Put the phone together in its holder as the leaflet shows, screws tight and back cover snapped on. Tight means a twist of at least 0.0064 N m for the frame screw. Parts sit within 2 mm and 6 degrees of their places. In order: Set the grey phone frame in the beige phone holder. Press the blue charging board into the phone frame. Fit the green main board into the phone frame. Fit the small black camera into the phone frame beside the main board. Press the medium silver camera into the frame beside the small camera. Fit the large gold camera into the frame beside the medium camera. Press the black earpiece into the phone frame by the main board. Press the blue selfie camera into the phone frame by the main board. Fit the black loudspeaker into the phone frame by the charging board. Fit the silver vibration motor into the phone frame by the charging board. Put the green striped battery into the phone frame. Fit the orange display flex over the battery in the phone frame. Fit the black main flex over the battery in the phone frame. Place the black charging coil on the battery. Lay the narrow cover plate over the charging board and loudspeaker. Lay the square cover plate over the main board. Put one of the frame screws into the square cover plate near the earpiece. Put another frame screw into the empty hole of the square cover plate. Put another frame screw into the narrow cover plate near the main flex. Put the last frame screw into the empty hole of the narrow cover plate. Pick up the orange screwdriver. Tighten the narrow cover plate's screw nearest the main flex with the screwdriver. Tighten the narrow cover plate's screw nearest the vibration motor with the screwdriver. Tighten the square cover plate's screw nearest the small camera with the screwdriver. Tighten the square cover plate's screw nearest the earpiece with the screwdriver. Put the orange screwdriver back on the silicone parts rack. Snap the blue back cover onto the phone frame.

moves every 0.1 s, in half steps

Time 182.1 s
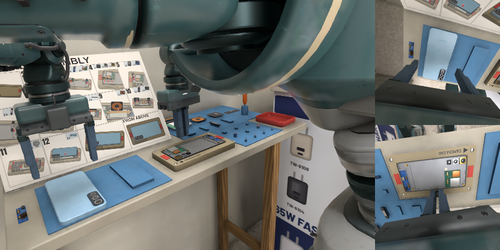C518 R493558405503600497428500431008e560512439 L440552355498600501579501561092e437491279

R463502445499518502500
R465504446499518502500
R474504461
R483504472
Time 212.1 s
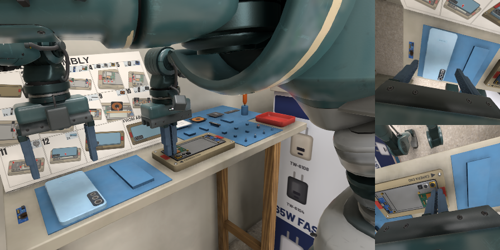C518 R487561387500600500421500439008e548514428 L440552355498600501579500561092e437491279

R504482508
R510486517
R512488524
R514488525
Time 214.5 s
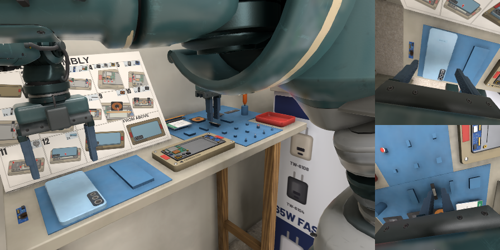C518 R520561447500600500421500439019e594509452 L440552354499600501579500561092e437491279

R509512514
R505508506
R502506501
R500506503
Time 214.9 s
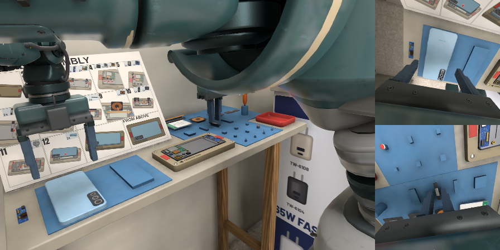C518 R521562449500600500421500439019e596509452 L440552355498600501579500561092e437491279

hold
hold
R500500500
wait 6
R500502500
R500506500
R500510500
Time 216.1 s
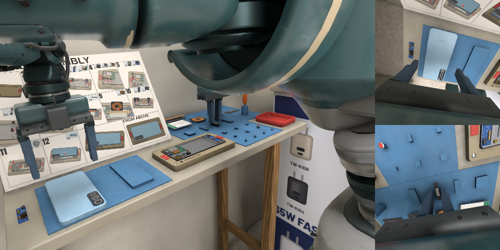C518 R521563449500600500421500439019e596510452 L440552355498600501579500561092e437491279

R500508500
R498506499
R498506499
hold
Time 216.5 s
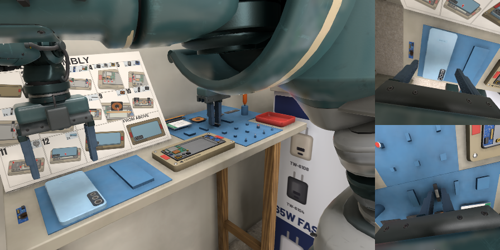C518 R521565449500600500421500439019e596510451 L440552355498600501579500561092e437491279

hold
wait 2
R500500500500500500489
hold
hold
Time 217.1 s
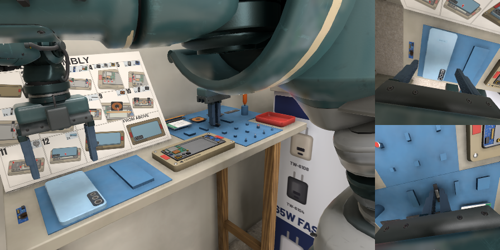C518 R521565449500600500421500439011e596510451 L440552355498600501579500561092e437491279

R500500500500500500497
hold
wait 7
R500496500
R500492500
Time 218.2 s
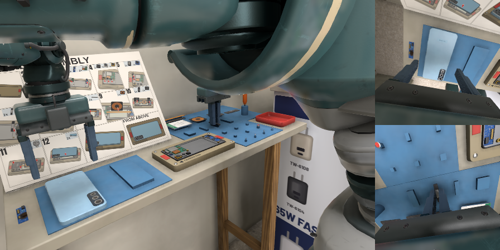C518 R521564449500600500421500439008e596510451 L440552355498600501579500561092e437491279

R500490500
R500490500
R498490493
R497488488
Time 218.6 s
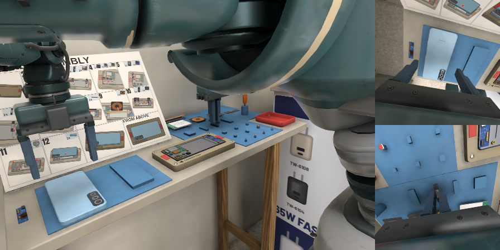C518 R520562448500600500421500439008e596510452 L440552355498600501579501561092e437491279

R496486485
R496486485
R496486485
R499486482
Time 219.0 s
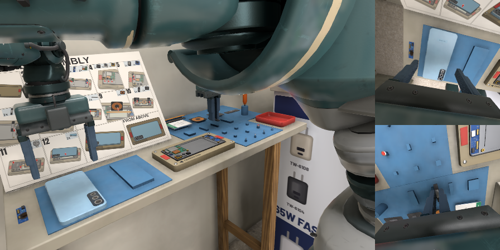C518 R520560445500600500421500439008e595509452 L440552355498600501579500561092e437491279

R497492468
R493498452
R490500443
R490500443
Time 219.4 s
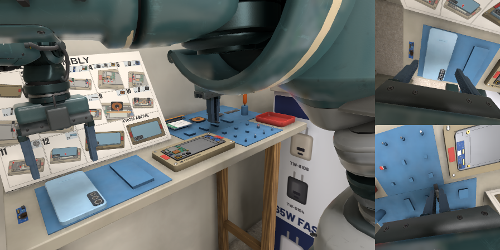C518 R518559435500600500421500439008e592509451 L440552355499600501579500561092e437491279

R490500443
R490500443
R490500443
R492500444
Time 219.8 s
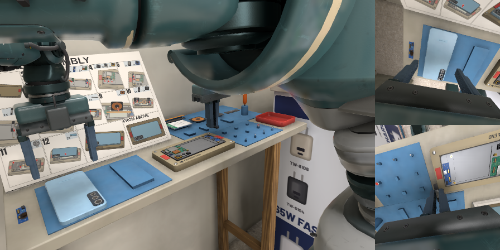C518 R516559423500600500421500439008e586511450 L440552355498600501579501561092e437491279

R492502444
R489502447
R491504458
R494504471
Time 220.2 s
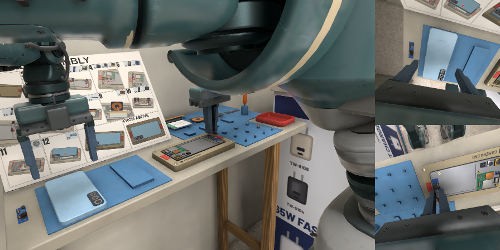C518 R514559413500600500421500439008e580513448 L440552354498600501579500561092e437491279

R497506478
R496506482
R497506488
R498504493
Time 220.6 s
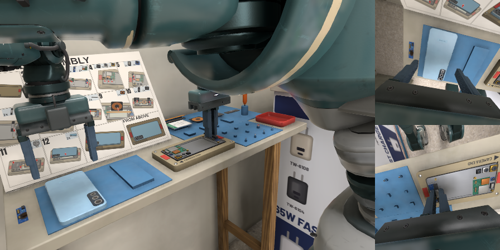C518 R514560409500600500421500439008e578514447 L440552355499600501579500561092e437491279

R498504496
R500504497
R501506498
R500506500
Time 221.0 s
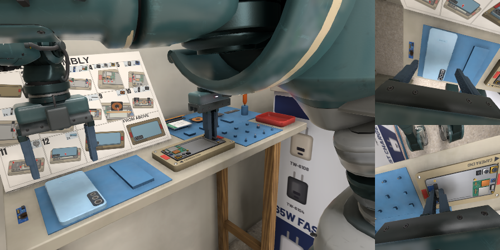C518 R514561409500600500421500439008e577515446 L440552355498600501579500561092e437491279

hold
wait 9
R501502498
R500504500
R500504500
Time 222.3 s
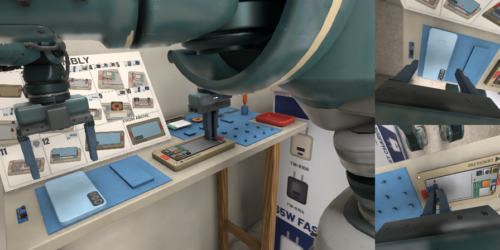C518 R514562409500600500421500439008e577515446 L440552355498600501579500561092e437491279

hold
R500502500
hold
hold
R499502502
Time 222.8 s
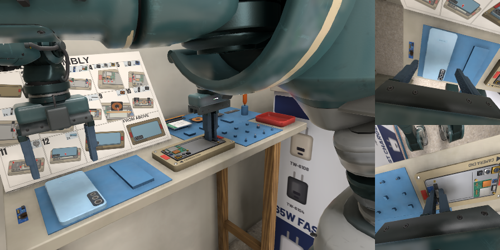C518 R514562409500600500421500439008e577515446 L440552355498600501579500561092e437491279

hold
hold
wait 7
R500500500500502500505
hold
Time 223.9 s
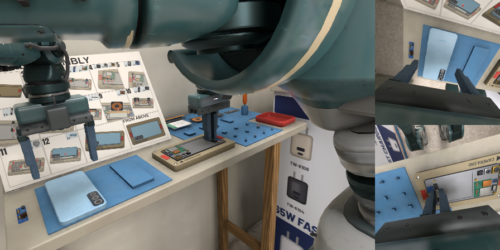C518 R513563409500600500421500439009e577515446 L440552355498600501579500561092e437491279

hold
hold
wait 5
R500498500
R500496500
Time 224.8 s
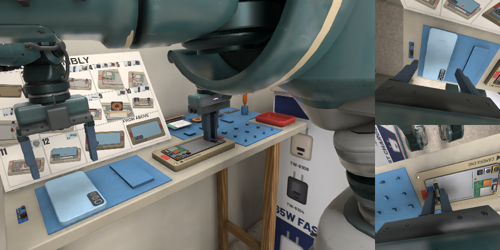C518 R513562409500600500421500439013e577515446 L440552355498600501579500561092e437491279

R500494500
R500494500
hold
R500496500
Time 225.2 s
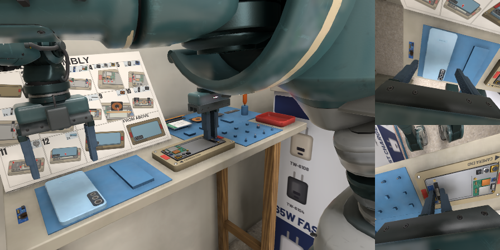C518 R514562409500600500421500439013e577515446 L440552355498600501579500561092e437491279

R500498500
hold
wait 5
R500500500500500500493
hold
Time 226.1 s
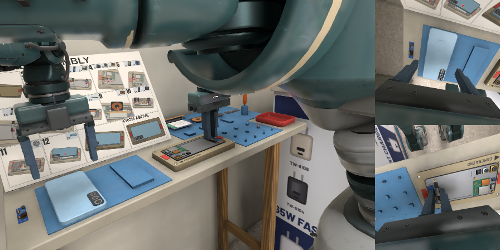C518 R514561409500600500421500439011e577515446 L440552355498600501579500561092e437491279

R500502500
hold
hold
R501502498
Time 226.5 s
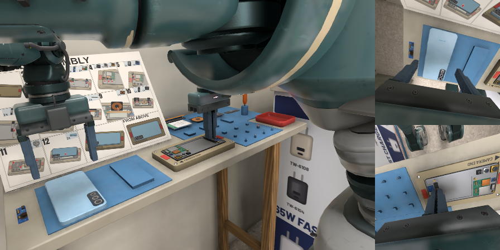C518 R514562409500600500421500439003e577515446 L440552355498600501579500561092e437491279

hold
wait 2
R500502500
hold
R500502500
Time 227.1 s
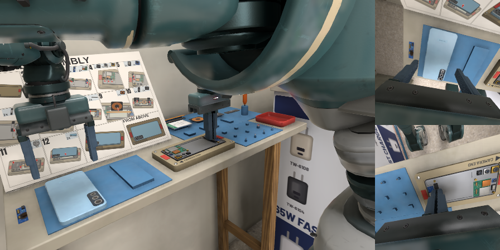C518 R514562409500600500421500439003e577515446 L440552355498600501579500561092e437491279

R500502500
R500504500
hold
hold
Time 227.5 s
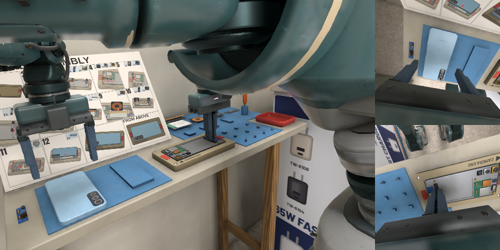C518 R514562409500600500421500439003e577515446 L440552355498600501579500561092e437491279

R502504501
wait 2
R499504502
hold
R499506502
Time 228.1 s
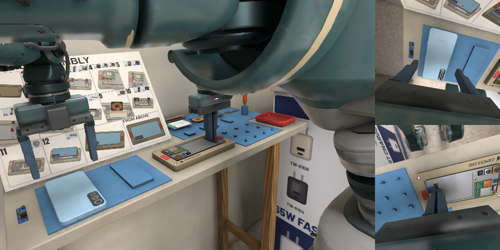C518 R514563409500600500421500439003e578515446 L440552354498600501579500561092e437491279

hold
R500500500
hold
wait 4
R499500502500500500516
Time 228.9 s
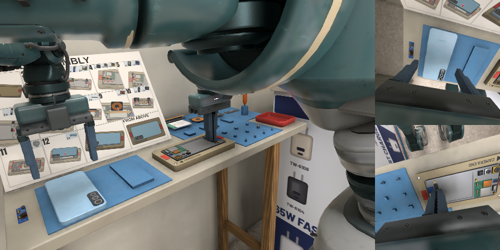C518 R514563409500600500421500439003e578515446 L440552355498600501579500561092e437491279

R499494502
R502486501
R509484504
R516486512
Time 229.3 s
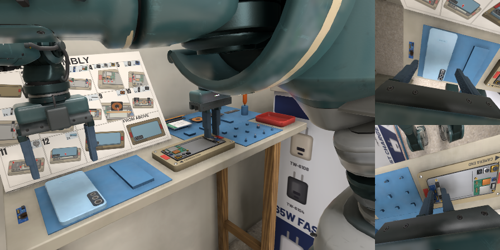C518 R515560410500600500421500439019e578514447 L440552354499600501579500561092e437491279

R521488516
R521490516500498500500
R521494516500486500500
R522498517500474500500
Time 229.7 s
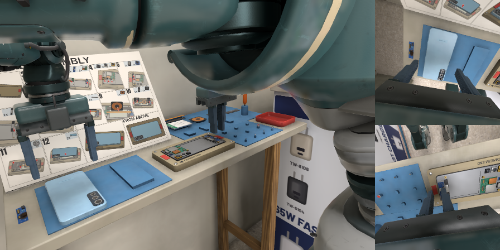C518 R519558413500600500425500434019e583513449 L440552355499600501579500561092e437491279

R524500515500468500500
R524500515498466499500
R524500515498466499500
R524500518500468500500
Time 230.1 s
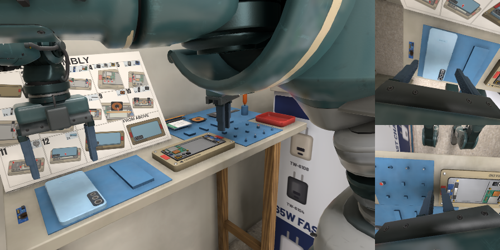C518 R524558416500600500443500418019e590511450 L440552355499600501579500561092e437491279

R524500518500468500500
R525500516500468500500
R525502516500468500500
R522502517500468500500
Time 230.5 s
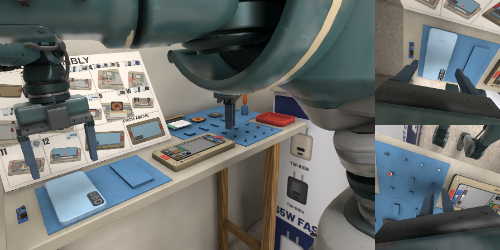C518 R528558419500600500461500408019e596510452 L440552355499600501579500561092e437491279

R524500515500468500500
R524500515500468500500
R524500515500466500500
R522502514500468500500
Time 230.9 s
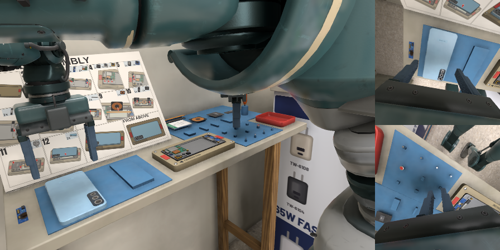C518 R534559423500600500488500401019e603508452 L440552355499600501579500561092e437491279

R524502515500468500500
R524500515500468500500
R522500517500468500500
R522502517500468500500
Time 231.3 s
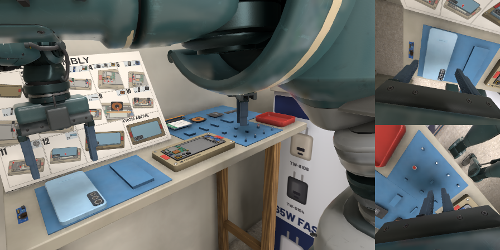C518 R538559426500600500512500401019e609506452 L440552355499600501579500561092e437491279

R522502517500466500500
R524500518501466498500
R524500518501468498500
R522500517500468500500
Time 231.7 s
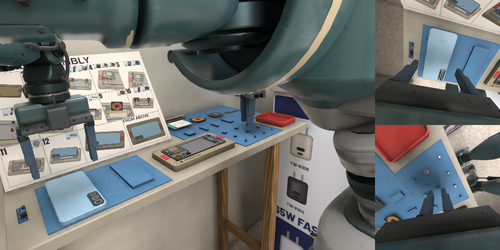C518 R543559429501600500536500407019e615505452 L440552355499600501579500561092e437491279

R521500516498468499500
R521498516498468499500
R522498517500468500500
R522500517500470500500
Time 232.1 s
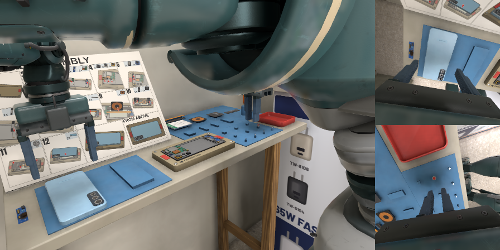C518 R548559432501600500557500418019e621503450 L440552355499600501579500561092e437491279

R524506515500480500500
R523510512
R523512512
R520512513
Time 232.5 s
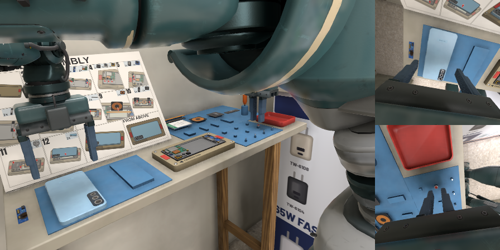C518 R553561435501600500562500421019e627502449 L440552355499600501579500561092e437491279

R513510510
R505508506
R502506504
R503506502
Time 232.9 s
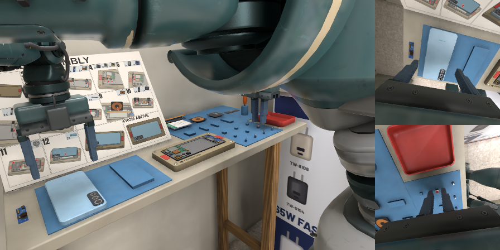C518 R554562437501600500562499421019e629503448 L440552355499600501579500561092e437491279

hold
R500502500
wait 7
R500502500
R500506503
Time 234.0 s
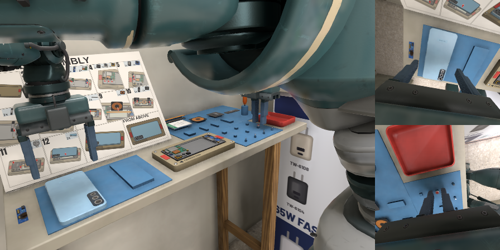C518 R554563437501600500562500421019e630503448 L440552355498600501579500561092e437491279

R500508503
R500508500
R500506500
R500504500
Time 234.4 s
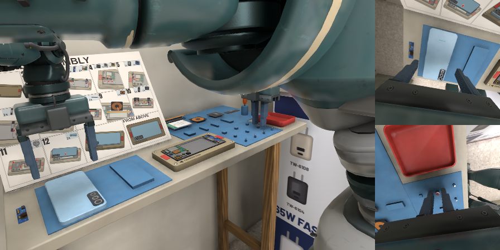C518 R554564437501600500562499421019e630503448 L440552355498600501579500561092e437491279

R500502500
R500502500
hold
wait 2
R500500500500500500489
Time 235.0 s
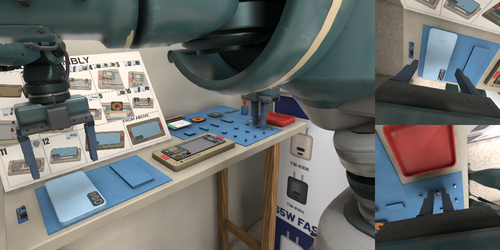C518 R554565437501600500562499421019e630503448 L440552355498600501579500561092e437491279

hold
hold
hold
R500500500500500500497
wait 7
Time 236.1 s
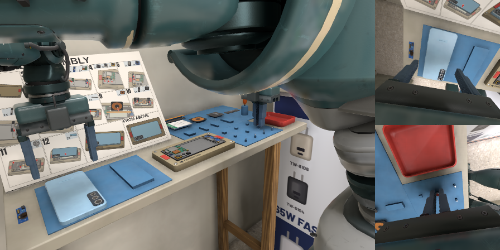C518 R554565437501600500562499421009e630503448 L440552355498600501579500561092e437491279

R500496500
R500492500
R500490500
R498490499
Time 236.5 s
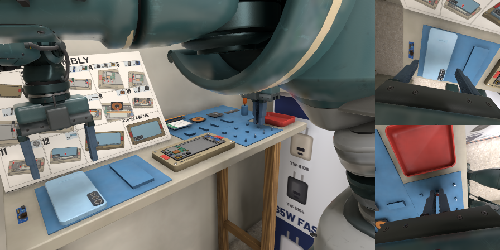C518 R554563437501600500561499421009e630503448 L440552355498600501579500561092e437491279

R495490496
R492488491
R488486489e487492508
R488486489
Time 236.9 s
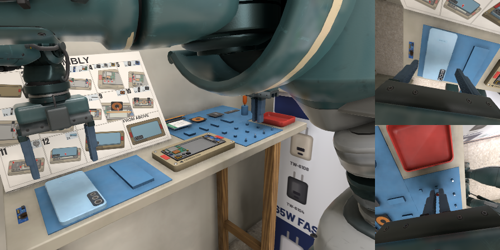C518 R552561435501600500562500421009e628502449 L440552355498600501579501561092e437491279

R488486489
R485488486
R472492474
R457498458
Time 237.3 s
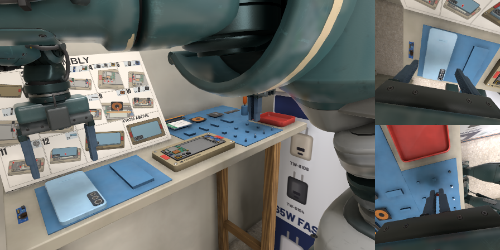C518 R548558431501600500561499421009e623502450 L440552355498600501579501561092e437491279

R450500450
R451500451
R450500453
R449500455
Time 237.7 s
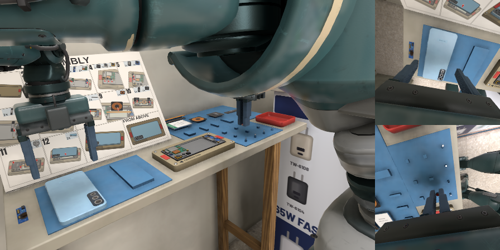C518 R538558422501600500561499421009e608505453 L440552355498600501579501561092e437491279

R449500455
R450500453
R452500454
R453500453
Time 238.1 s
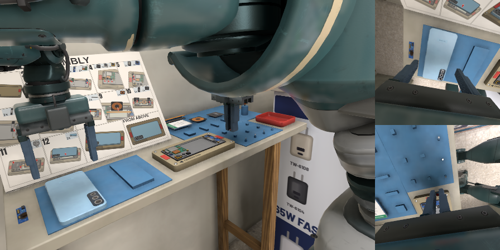C518 R528558412501600500562499421009e592508452 L440552355498600501579501561092e437491279

R464502465
R477504478
R484506485
R487506488
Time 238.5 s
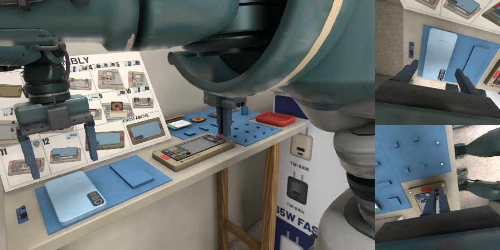C518 R522559406501600500561499421009e584509450 L440552355498600501579501561092e437491279

R492506491
R495506496
R497506498
hold
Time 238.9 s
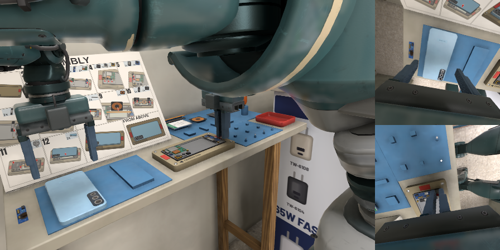C518 R520561405501600500561499421009e582510449 L440552355498600501579501561092e437491279

R498504499
R500504500
R500504500
hold
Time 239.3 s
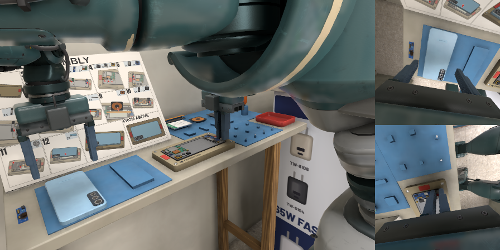C518 R520561405501600500561499421009e582511449 L440552355498600501579500561092e437491279

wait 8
R500502500
hold
R499504502
hold
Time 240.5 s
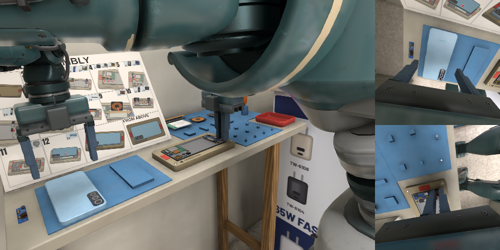C518 R520562405501600500562499421009e582511449 L440552355498600501579500561092e437491279

R500502500
R500502500
hold
hold
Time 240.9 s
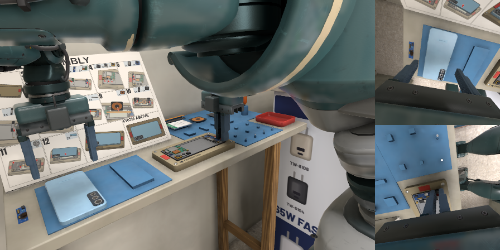C518 R520562405501600500562499421009e582511449 L440552355498600501579500561092e437491279

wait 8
R498502499
hold
hold
R499502502
hold
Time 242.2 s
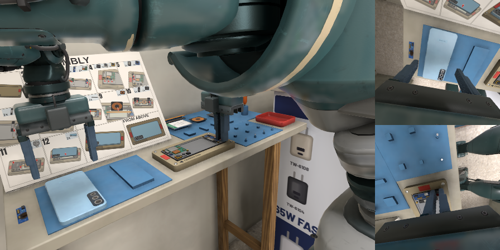C518 R520563405501600500562499421009e582511449 L440552355498600501579500561092e437491279

R500502500
R500502500
R500502500
R500502500
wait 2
